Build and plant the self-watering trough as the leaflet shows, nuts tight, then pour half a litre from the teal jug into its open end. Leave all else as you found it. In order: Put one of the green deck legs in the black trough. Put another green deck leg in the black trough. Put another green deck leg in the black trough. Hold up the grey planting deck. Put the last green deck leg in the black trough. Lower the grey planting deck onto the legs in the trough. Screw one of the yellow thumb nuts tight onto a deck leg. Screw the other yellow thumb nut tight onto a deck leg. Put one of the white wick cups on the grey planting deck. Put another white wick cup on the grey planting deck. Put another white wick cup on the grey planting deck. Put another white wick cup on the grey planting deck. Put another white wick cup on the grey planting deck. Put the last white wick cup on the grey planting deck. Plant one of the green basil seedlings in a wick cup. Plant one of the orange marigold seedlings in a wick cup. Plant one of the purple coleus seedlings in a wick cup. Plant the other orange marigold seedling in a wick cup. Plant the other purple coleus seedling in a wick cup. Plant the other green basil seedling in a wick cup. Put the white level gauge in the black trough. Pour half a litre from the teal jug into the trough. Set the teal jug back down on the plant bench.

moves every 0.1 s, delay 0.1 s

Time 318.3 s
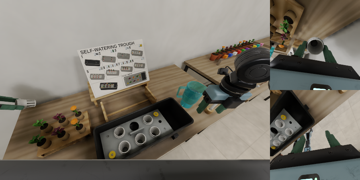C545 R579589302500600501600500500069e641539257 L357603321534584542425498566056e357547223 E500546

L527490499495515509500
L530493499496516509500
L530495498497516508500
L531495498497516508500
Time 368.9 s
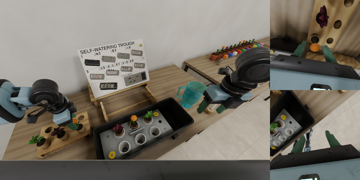C545 R579589302500600501600500500069e642539257 L429615302500600500452500588060e366551258 E500546

L500517501500500500497
L500523501
L500525500500499500496
L501522500
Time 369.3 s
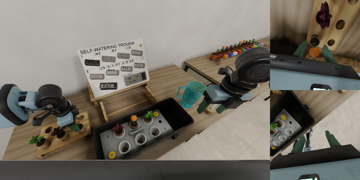C545 R579589302500600501600500500069e642539257 L429623302500600500452500588055e366554258 E500546

L501519500500500500500
L500515500
L500511500
hold
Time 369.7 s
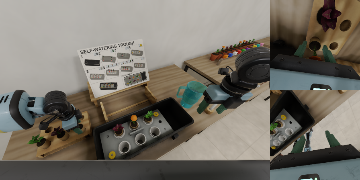C545 R579589302500600501600500500069e642539257 L429631302500600500451500587055e367557259 E500546

L500501500500500500503
hold
L500500500500500500496
hold
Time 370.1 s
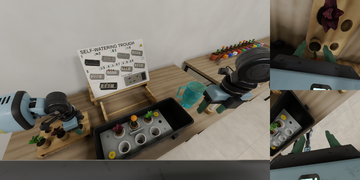C545 R579589302500600501600500500069e642539257 L429631302500600500451500587056e367557260 E500546

hold
L500500500500500500494
hold
L500500500500500500494
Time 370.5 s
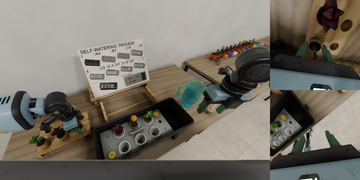C545 R579589302500600501600500500069e642539257 L429631302500600500451500587048e367557260 E500546

hold
L500500500500500500494
hold
hold
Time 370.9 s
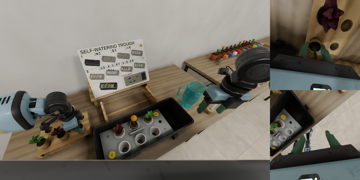C545 R579589302500600501600500500069e642539257 L429631302500600500451500587040e367557260 E500546

hold
L500494500500500500494
L500486500
L500479499
L499475498
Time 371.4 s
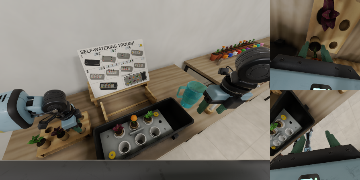C545 R579589302500600501600500500069e642539257 L429627302500600500451500587040e367556259 E500546

L499468499
L500461499e498484498
L501456500
L503453500
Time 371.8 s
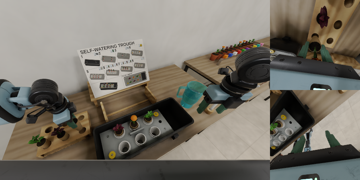C545 R579589302500600501600500500069e642539257 L429613302500600500451500587040e366552258 E500546

L509454499
L519459497
L532473494e515487526
L543486491
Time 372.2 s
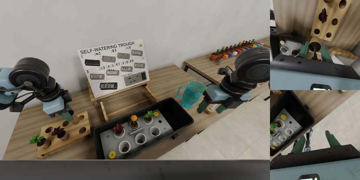C545 R579589302500600501600500500069e642539257 L435594301500600500451500587040e367546261 E500546

L548494488
L549496487
L550498488
L550498490e540494537
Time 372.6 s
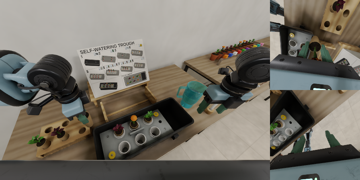C545 R579589301500600501600500500069e642539257 L455591296500600500451500587040e378542276 E500546

L550498490
L549498490
L550498490
L552498492
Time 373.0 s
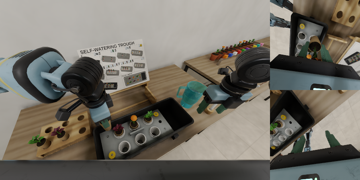C545 R579589302500600500600500500069e641539257 L476591291500600500451500587039e397540292 E500546

L553500496500501500500e554495521
L553502500500502500500
L551504505500502499500
L549506509500502499500
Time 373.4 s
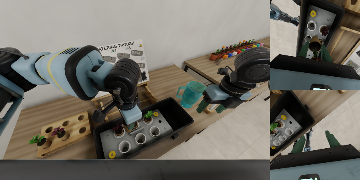C545 R579589302500600501600500500069e641539257 L499591291499600500453500588039e420539301 E500546

L547506510500503499500
L545507509
L541509509501502500500
L536512510501502500500
